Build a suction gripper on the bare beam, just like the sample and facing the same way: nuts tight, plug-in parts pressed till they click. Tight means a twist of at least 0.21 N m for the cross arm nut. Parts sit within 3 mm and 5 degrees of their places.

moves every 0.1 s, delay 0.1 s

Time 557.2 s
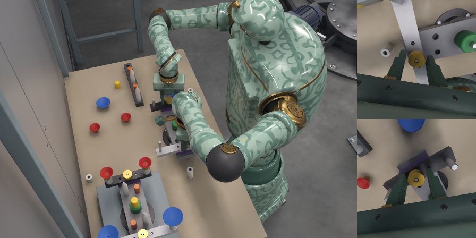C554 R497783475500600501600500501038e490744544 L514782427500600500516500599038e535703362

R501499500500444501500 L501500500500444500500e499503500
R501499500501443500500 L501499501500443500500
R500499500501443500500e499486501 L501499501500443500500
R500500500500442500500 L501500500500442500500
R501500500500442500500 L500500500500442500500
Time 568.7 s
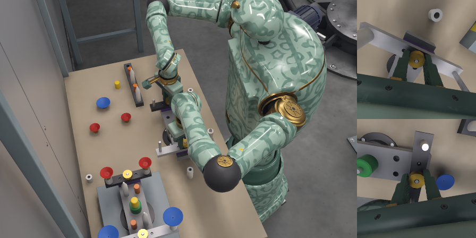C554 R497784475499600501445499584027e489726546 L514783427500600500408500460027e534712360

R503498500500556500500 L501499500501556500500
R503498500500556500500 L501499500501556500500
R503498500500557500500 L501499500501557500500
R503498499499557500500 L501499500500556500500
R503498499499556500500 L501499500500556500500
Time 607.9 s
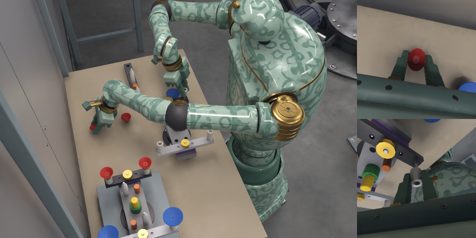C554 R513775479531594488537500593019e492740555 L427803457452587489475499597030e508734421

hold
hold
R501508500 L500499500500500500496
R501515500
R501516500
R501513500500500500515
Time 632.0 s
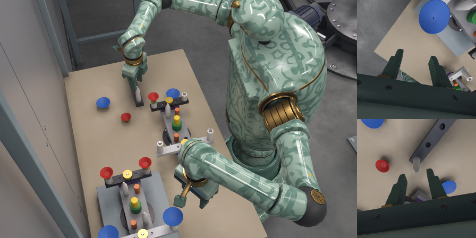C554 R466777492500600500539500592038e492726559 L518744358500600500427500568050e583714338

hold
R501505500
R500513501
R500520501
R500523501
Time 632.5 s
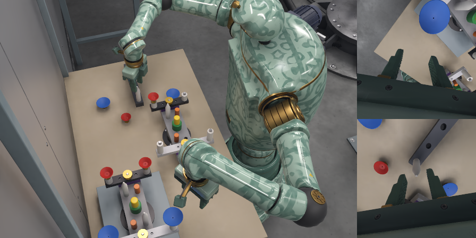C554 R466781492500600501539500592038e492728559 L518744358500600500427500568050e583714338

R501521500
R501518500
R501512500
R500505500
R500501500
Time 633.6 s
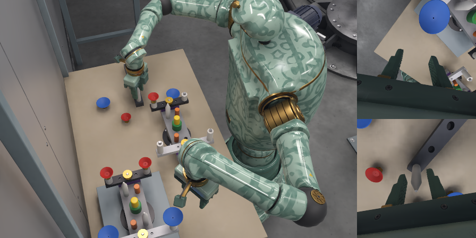C554 R466791492499600500539500592038e492734559 L518744358500600500427500568050e583714338

hold
hold
hold
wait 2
R501485500
R501469500
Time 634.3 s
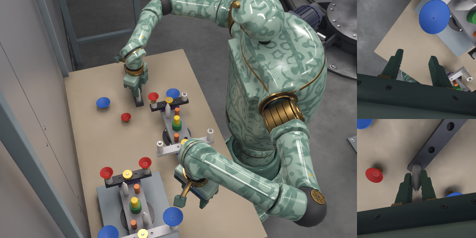C554 R466791492499600500539500592016e492734559 L518744358500600500427500568050e583714338

R500453501
R500443501
R500438500
R502438498
R509443489501500500500
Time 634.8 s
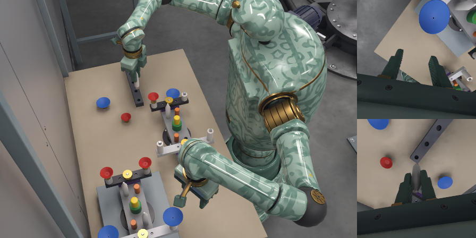C554 R466765492499600500539501592016e493720559 L518744358500600499427500568050e583714338

R519451478
R530469466
R538485458
R541496454
R542501453
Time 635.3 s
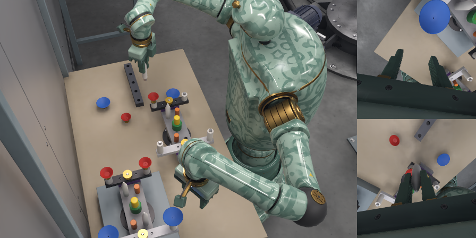C554 R478744478499600501539500592016e493706546 L518744358500600499427500568050e583714338

R543503452
R543502452e498506452
R542504452
R540509454
R534525462
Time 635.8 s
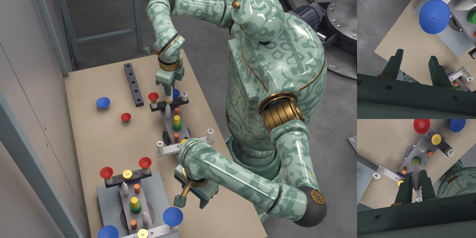C554 R500745452499600502539499592016e493707521 L518744358500600499427500568050e583715338

R526541471
R515551483
R507552493
R503542498498500500500
R501528500
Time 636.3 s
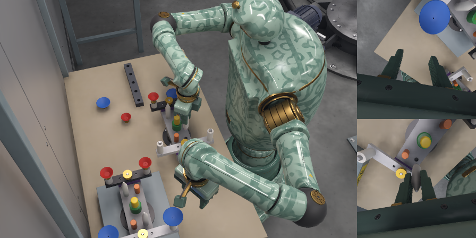C554 R512767439499600502539499592016e494721507 L518744358500600500427500568050e583715338

R500514501
hold
hold
hold
R501503500
R501507500500500499500
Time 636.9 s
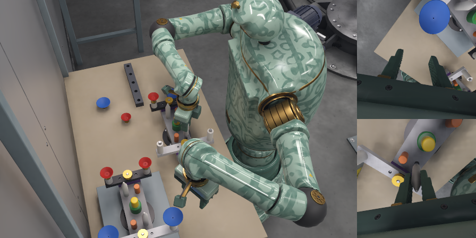C554 R512775439499600500539500592016e493727508 L518744358500600500427500568050e583715338

R501508500
R500507501
R500506501
R500506500
hold
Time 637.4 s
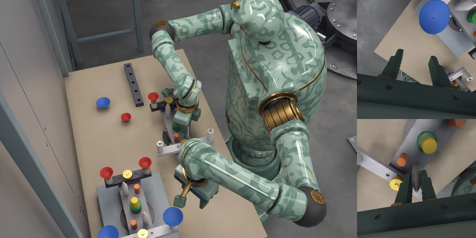C554 R512779439499600500539500592016e493729508 L518744358500600500427500568050e583715338

hold
hold
R501507500
R501512500
R500513500
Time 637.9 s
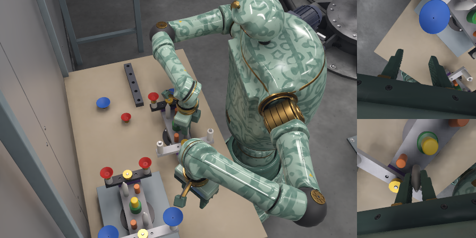C554 R512781439499600501539500592016e493730508 L518744358500600499427500568050e583715338

R500512500
hold
hold
R500503501
R500499501
R501498501
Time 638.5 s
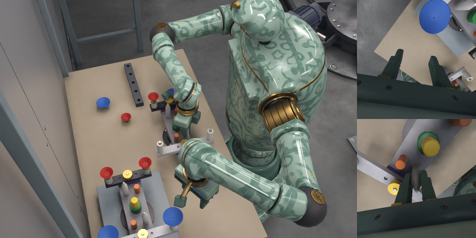C554 R512782439499600500539500592016e493731508 L518744358500600500427500568050e583715338

Re501502499
hold
hold
R501499501
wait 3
R501499501500500500500
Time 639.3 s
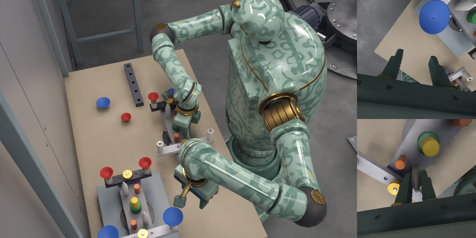C554 R512782439499600500539500592016e493732508 L518744358500600500427500568050e583714338

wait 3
R501499500500500500514
hold
hold
R500492501501500500500
R499479501
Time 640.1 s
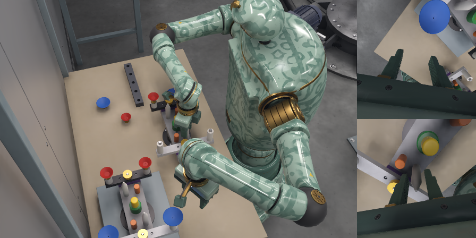C554 R512782439499600500539500592030e493732508 L518744358500600500427500568050e583714338

R499463500
R499451501
R488454507
R471468516500500500529
R456485523
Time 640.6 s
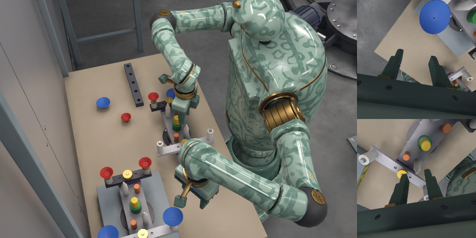C554 R508761441499600500539500592030e493719509 L518744357500600500427500568050e583714338

R450497527
R449504528501500500500
R448505528
R448505527
R448505527
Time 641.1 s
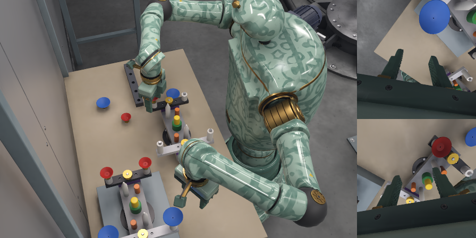C554 R481760456500600501539500592059e490715525 L518744358500600500427500568050e583714338

R449507527
R450510527
R460523521e497516507
R476541513
R489552506500501501500
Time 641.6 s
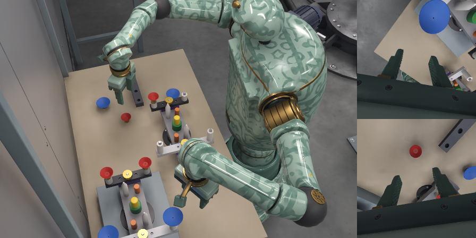C554 R457768469500600500539500592059e489718532 L518744358500600500427500568050e583714338

R497553502
R501543500
R501529499
R501516499
R501507500
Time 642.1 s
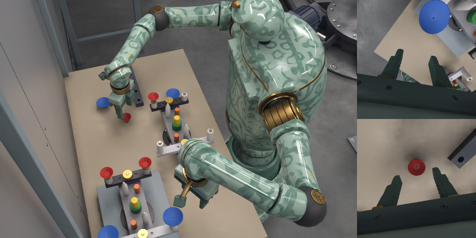C554 R455790470499600501540500592059e488732533 L518744358500600500427500568050e583714338

hold
hold
R500500500
R500510501
R500520502
R500523502
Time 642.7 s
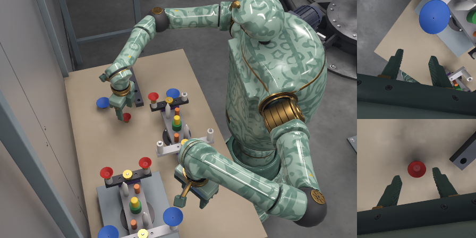C554 R455793470499600501540500592059e488735533 L518744358500600500427500568050e583714338

R500520501
R501512499
R501504500
hold
hold
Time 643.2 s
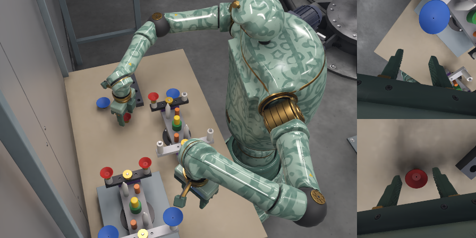C554 R454802470499600501539500592059e489740533 L518744358500600500427500568050e583714338

R500500500500500500464
hold
hold
hold
hold
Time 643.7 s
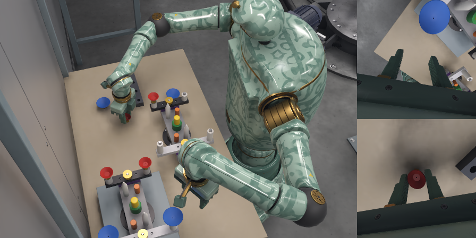C554 R454802470499600501540500592030e489740533 L518744358500600500427500568050e583714338

hold
R504486501 L492500512499503501500
R508470502 L483499525498506502526
R511455503 L474499539497509503500
R514446503 L468500548496511505500
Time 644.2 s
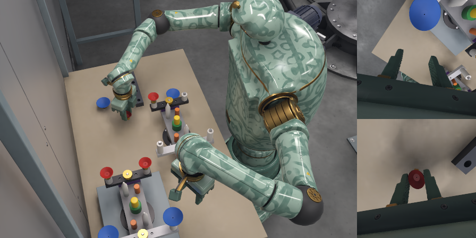C554 R456796471499600501540500592028e488736535 L514744363499600498430500572052e579712339

R516440503 L465502553496513506500
R518440503 L464504554497513506500
R523443505 L464508554497513506500
R531449506 L465512554498513506500
R544465508e504485513 L465514554498512506500
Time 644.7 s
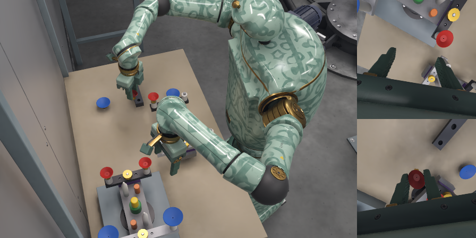C554 R465766472499600500540500592028e489718540 L496746390489599492448501585076e556702348

R556484509 L465515554498512506500
R560501510 L464516554499513507500
R560512510 L464516553499513507500
R558519510 L465516553499513507500
R552521509500500499500 L465516554499513507500
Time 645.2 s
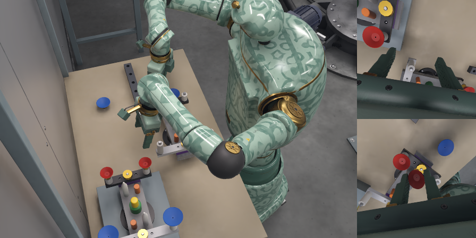C554 R494759476499600500540500592028e491717547 L477754418477597492469501595076e533702365

R539517506 L465517554499512507500
R526512504 L465518553500512507500
R513507502 L466521552500513507500
L467525551500513507500
R502500500 L468528549500512508500
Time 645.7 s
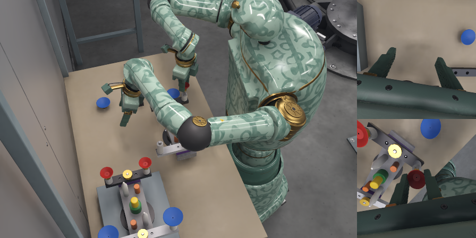C554 R511767479499600501540500592030e489724546 L458764447466594497491500600076e516708388

L469530548501511507500
L469532548501511507500
R500500500 L470533547501511507500
L471531545501511507500
L474528541501510506500
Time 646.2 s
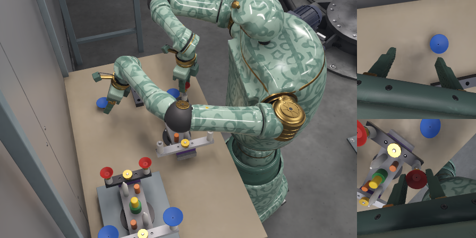C554 R512767479500600501540499592036e489724546 L441781473457590506512499599076e508722412

L480521532501508505500
L487514521501505504500
L493506510
L497501503500501502500
hold
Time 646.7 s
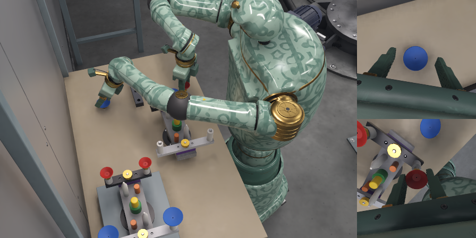C554 R512767479500600501540499592037e489724546 L432792487453587512523499597076e509734431

hold
hold
R501503500 L501510502
R502507500 L501521503
R501508500 L501524502
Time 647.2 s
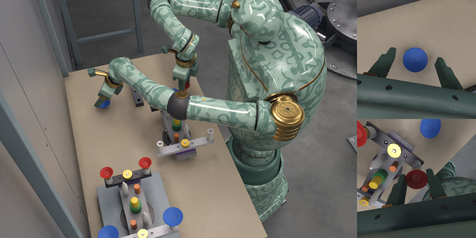C554 R512768479500600501540499592038e489724546 L431793488452587512524499597076e509735431

R500507500 L500520500
R500506499 L500511499
R501505500 L501504500
R501503500
hold
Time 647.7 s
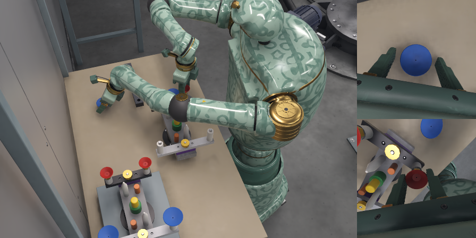C554 R512772479500600501540499592038e489727546 L431802488452587512524499597076e510740433

hold
hold
R501503500 L501500500500500500465
R501506500
R501508500
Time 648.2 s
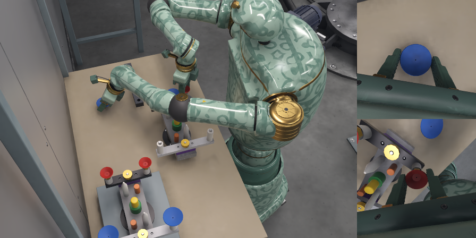C554 R512773479499600501540500592038e489727546 L432802488452587512524499597054e510740433

R501512500 L500499500
hold
hold
R501505500
R501499500
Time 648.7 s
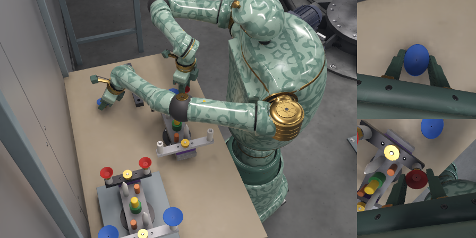C554 R512773479499600501540500592038e489728547 L432802488452587512524499597043e510740434

R501498500
hold
hold
R501497500
R501499500
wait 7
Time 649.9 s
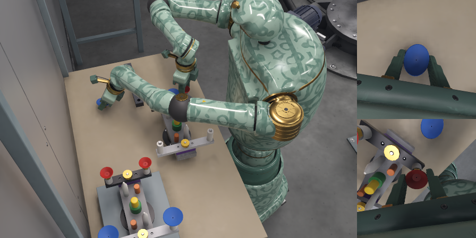C554 R512773479499600501540500592038e489727547 L431802488452587512524499597043e510740433

R501499500500500500512
hold
hold
R500492500 L500491500
R500481501 L500477500
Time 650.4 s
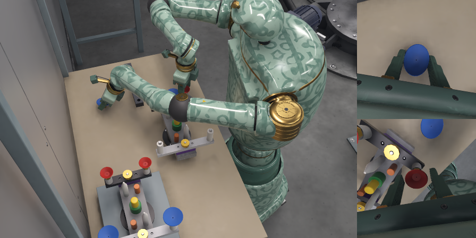C554 R512773479499600501540500592050e489727547 L432802488452587512524499597043e510740433

R495475512 L506461494
R486477528501500500526 L514451486
R480489538 L522452475
R478505543 L531460465
R483525534 L537469458
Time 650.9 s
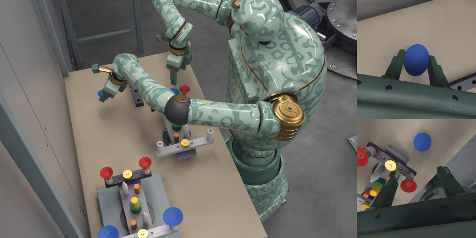C554 R505763492500600500540500592076e493721559 L438780480451586512524500597043e508725419

R491542519 L539475454
R497549507 L540477453e517479442
R500548502 L541477453500500498500e521482446
R501539500 L541478454e526484448
R501526500 L541479454
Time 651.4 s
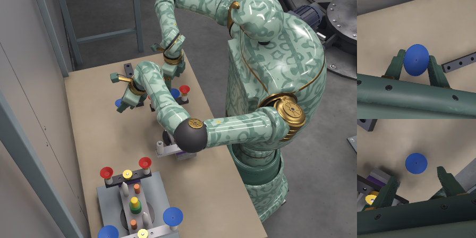C554 R501786499500600501540499592076e497733571 L460766456451586513524499597043e516711387

R501515500 L543484453
L543490451
L542497452
L541502454499501499500
L534504462
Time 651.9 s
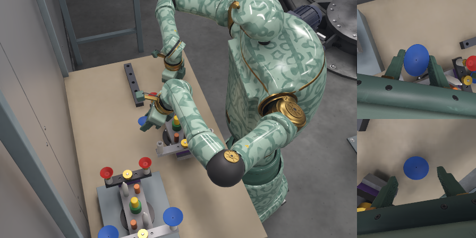C554 R501792499500600501540499592076e497737571 L482760431451586513525499597043e535707360

L524504473
L514503485
L506501494
hold
L500500500500500499500
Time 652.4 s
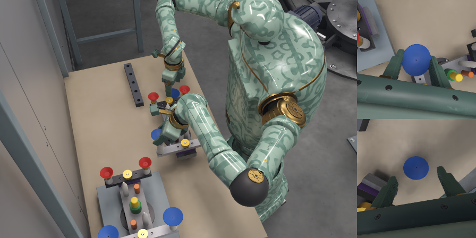C554 R501792499500600501540499592076e497737571 L491762421451586513525500597047e549710349

hold
hold
R500506500 L501502501
R500517501499501500500 L501506501500500499500
R500523501 L501508500
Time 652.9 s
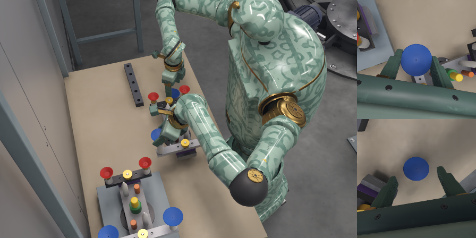C554 R501794499500600501540499592076e497738571 L491762421452587513525500597052e549710349

R500522500 L500507500
R500515499 L500506500
R501507500 L501506500
L501504500
hold
